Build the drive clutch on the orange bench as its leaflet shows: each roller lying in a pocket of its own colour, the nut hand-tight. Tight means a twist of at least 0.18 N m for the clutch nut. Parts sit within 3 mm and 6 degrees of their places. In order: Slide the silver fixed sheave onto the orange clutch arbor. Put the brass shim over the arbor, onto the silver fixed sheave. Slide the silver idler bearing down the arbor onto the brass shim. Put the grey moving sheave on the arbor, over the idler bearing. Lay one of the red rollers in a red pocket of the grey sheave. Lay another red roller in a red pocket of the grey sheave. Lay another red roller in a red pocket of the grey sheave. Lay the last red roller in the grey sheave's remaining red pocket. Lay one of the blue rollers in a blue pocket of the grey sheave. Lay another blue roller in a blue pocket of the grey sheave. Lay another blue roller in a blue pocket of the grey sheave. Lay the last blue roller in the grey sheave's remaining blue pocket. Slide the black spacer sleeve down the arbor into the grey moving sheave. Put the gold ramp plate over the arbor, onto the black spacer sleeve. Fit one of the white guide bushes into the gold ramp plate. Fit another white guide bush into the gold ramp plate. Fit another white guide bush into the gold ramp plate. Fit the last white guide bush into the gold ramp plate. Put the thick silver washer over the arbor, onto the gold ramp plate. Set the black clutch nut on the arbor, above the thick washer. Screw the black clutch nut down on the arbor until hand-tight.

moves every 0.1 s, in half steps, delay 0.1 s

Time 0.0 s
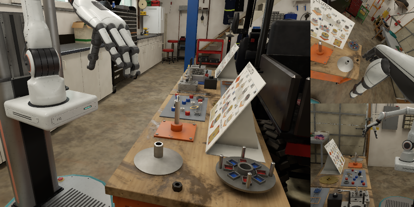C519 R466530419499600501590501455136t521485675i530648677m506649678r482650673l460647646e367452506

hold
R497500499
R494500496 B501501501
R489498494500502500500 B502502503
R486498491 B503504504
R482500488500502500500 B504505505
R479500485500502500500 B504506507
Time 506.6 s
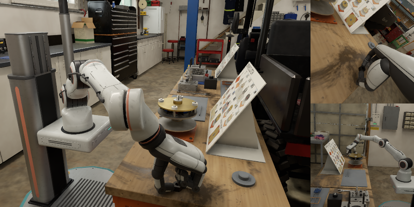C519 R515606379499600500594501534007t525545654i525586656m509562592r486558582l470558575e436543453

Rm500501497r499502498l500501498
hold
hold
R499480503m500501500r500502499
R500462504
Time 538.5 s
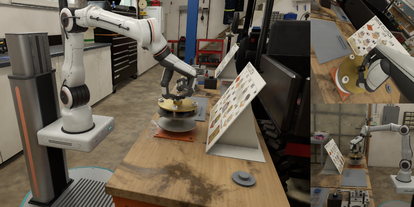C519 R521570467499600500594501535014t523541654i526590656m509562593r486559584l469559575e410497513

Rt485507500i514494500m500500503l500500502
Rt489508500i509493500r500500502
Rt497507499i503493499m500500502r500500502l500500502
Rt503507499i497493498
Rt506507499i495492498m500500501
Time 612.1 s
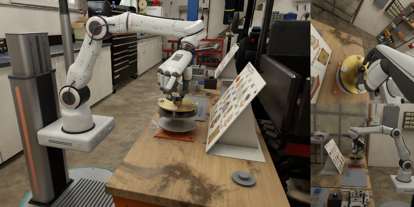C519 R522571468501600501442501418021t524537654i524596656m509562605r486557594l470556584e435504515

R497496499499464498500
R497496499499462498500
R497496497499462498500
R497498497499464498500
R497498499499464498500
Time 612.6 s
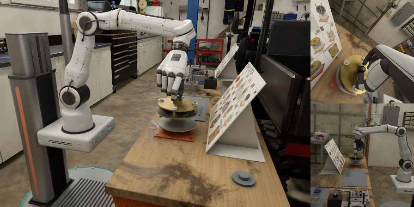C519 R522571469500600501471501404021t524537654i524596656m509562605r486557594l470556584e424500517

R499496498499462498500
R499496498501462497500
R497498499501464497500
R497498499499464498500
R497496497499464498500
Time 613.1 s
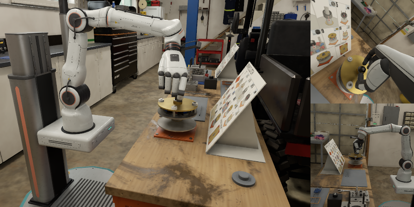C519 R522571468500600502510502400021t524537654i524596656m509562605r486557594l470556584e413497519

R497496497499464498500
R497496499501462497500
R499498498501462497500
R499498498499462498500
R497498499499464498500
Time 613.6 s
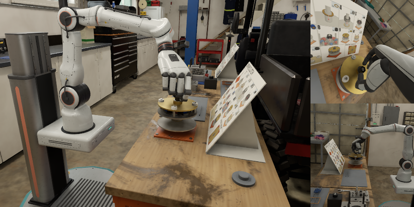C519 R521571468499600501544502410021t524537654i524596656m509562605r486557594l470556584e403496520

R497498499501464497500
R499498498501464497500
R499498498499464498500
R498498496500464500500
R498498496502462499500
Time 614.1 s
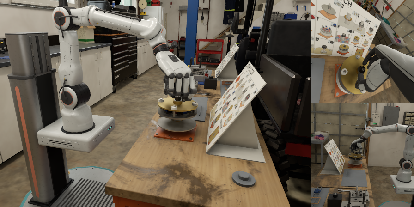C519 R521571468499600501572501431021t524537654i524596656m509562605r486557594l470556584e398496522

R499500498501462497500
R499498498501464497500
R499498498502464499500
R500500500502462499500
R500500500502462499500
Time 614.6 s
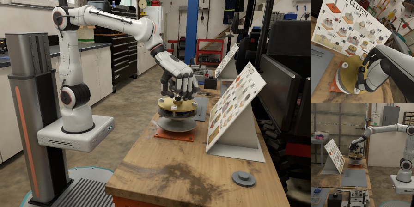C519 R521570468499600500590501457021t524537654i524596656m509562605r486557594l470556584e397496522

R499498498502466499500
R499498498502468499500
R500500500502474499500
R500500500502482499500
R498498501502490499500
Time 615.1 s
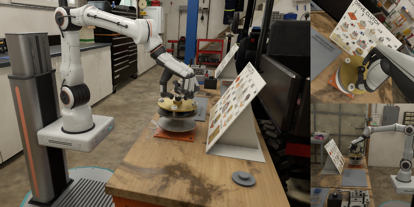C519 R521571467499600500600501491021t524537654i524596656m509562605r486557594l470556584e401496520

hold
hold
hold
hold
R498502501t500503500i500497500
R496504500t500505500i500496500
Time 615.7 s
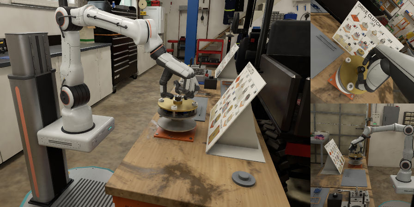C519 R521571467499600501600501496021t524537654i524596656m509562605r486557594l470556584e402496519

Ri500496500
Ri500496500
Ri500496500
Rt500502500i501495500
Rt500502500i501495500
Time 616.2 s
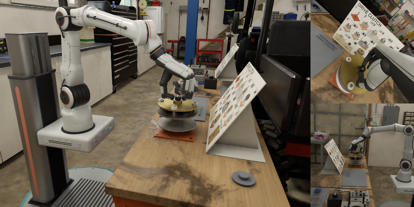C519 R520571467499600501600501496013t524542654i525591656m509562605r486557594l470556584e402496519

Rt500503500i500501500
Rt500503500
R498500501t500500499i500497499
Rt501504498i501492497m500500497r500501497l500500498
Rt501509496i502487495m500499495r500500496l500500496
Rt502513495i503485493r500500496l501500496
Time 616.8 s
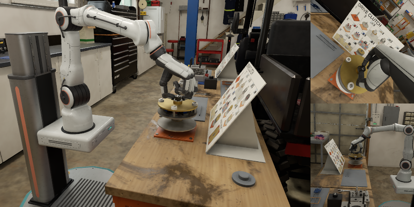C519 R520571467499600501600501496011t524544654i525590657m509562605r486557594l470556584e402496519

Ri503485493m500500495r500500496l501501496
Rt501514495i503484493m500500496r500500496l501501496
Rt501513495m500500496r500500496
Rm500500496r500501496l500501497
Rm500500496r500501496l500501497
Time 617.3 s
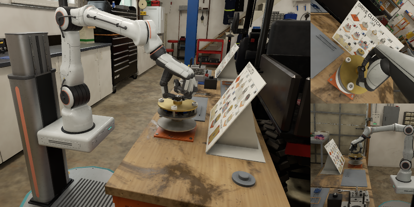C519 R521571467499600501600501496008t525545654i525588657m509562597r486557586l471557577e402496519

Rm500500496r499501496l500501497
Rm500501496r499501497l500501497
Rr499502498l499501498
Rm500502498r500502498l499501499
Rr500502498
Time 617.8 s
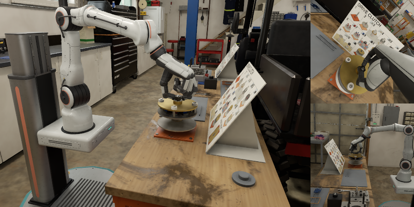C519 R521571467499600501600501495009t525545654i525588657m509563590r485559581l470559573e402496519

Rm500501499
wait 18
R496498502
R496496502t501509496i502488494
Rt501507497i502490495
Rt500505498i501491496
Rt500504498i501492496
Rt500503498i501493496
Ri501494497
Rt501502499
hold
Ri501495497
Rt500503499i500497499m500500501r500500501
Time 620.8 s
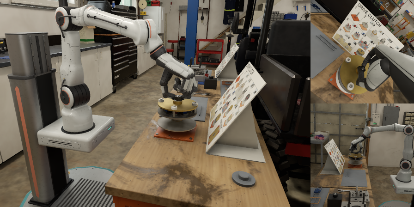C519 R520571467499600501600501496008t525545654i525586656m509564589r486561579l469559572e402496519

Rl501500501
Rt500504499i501495499m500499503r500499503l501499502
Rt500505498i501494498m500499504r500499503l501499503
Rt500506498i501493498m500499504r500499503l500499503
Rt500507498i501492497m500499503r500499502
hold
Rt501508497i502491496
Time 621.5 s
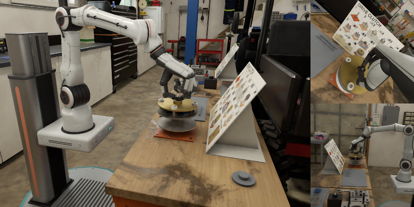C519 R520571467499600501600501496006t525546655i525586657m509562595r486559584l469558576e402496519

hold
Rt501509496i502490495m500501499
hold
Rt501510496i502489495r500501499l501500499
hold
Rt501511495i502488494m500500498r500501498l500501498
R498500501500502500500
R498500501500506500500t501513495i502487494m500500498r500501498
R498498501499506498500
R498498501499504498500t502514494i503486493m500501498l500500499
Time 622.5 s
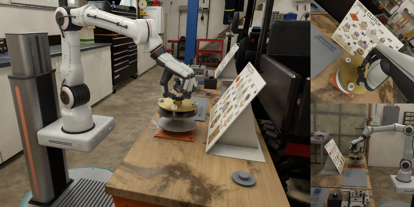C519 R520571468498600501600502493007t524546655i525585656m509563592r486560582l469559574e401496519

R498500501500506500500
R498500501500506500500i502485492r500500498l500501499
R496498502499504498500
R496498502499504498500
R497498499500506500500
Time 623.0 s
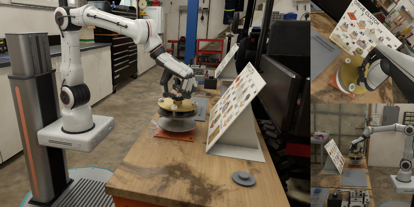C519 R520571468499600501599501488007t523546655i525586657m509564590r486561580l469560573e400496520

R497498499500506500500
R497498499500506500500
R497498499499506498500
R497498499499506498500
R497498499500506500500
